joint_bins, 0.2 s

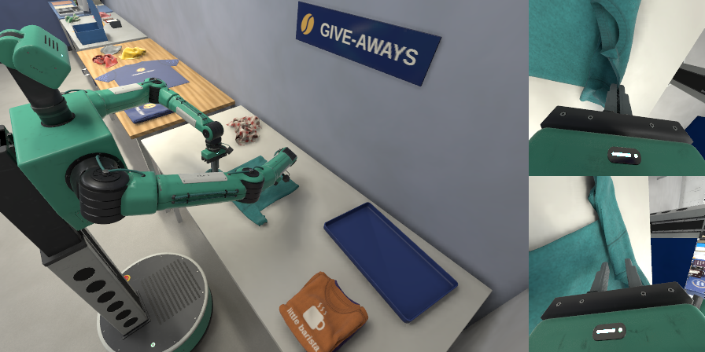R joints 69 12 -93 39 -69 111 -54, 598 -145 56, -76 10 -64, -63 8 77, 30. L joints 77 27 -99 102 85 -75 -6, 500 48 96, -14 -9 -99, -98 -15 15, 2. Torso joints 707. Base. Camera 112 -840 950, 44 58 -69, 79 -61 0

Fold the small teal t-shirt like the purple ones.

128 128 128 128 128 128 128 70 128 128 128 128 128 128 128 0 128 128 128 128
